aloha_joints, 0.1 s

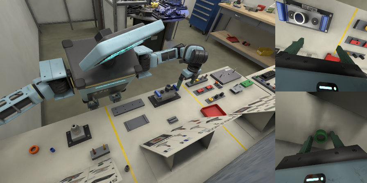R joints 113 71 -80 66 -96 91 -125, 513 -624 17, 1 -4 -100, 87 49 -1, 60. L joints 133 98 -73 128 108 -114 35, 300 454 161, 0 -1 -100, -1 100 -1, 110. Torso joints 360. Base. Camera 686 -144 734, -58 36 -73, 45 89 8
[2.328, 1.711, -1.275, 2.236, 1.892, -1.984, 0.604, 1.00, 1.964, 1.242, -1.389, 1.154, -1.672, 1.583, -2.181, 0.54, 0.360, 0.000, 0.000, 0.000]

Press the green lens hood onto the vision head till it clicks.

[2.328, 1.711, -1.275, 2.236, 1.892, -1.984, 0.604, 1.00, 1.964, 1.242, -1.389, 1.154, -1.672, 1.582, -2.181, 0.18, 0.360, 0.000, 0.000, 0.000]
